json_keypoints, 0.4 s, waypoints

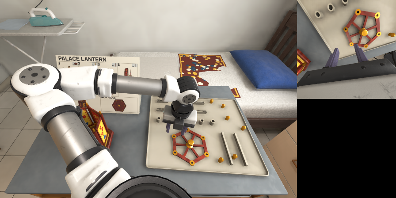R 555 -108 132, 0 0 -100, -21 -98 0, 48. Base. Head 0 47. Camera 250 0 646, 68 0 -73, 0 -100 0
{"arm": {"points": [554.6, -108.3, 252.2, 562.4, -74.7, 132.3, 547.9, -141.3, 132.1]}, "base": [0.0, 0.0, 0.000], "head": [0.001, 0.822]}

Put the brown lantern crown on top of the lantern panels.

{"arm": {"points": [552.3, -184.9, 204.7, 561.3, -151.6, 84.8, 545.0, -217.8, 84.6]}, "base": [-0.1, 0.0, 0.000]}
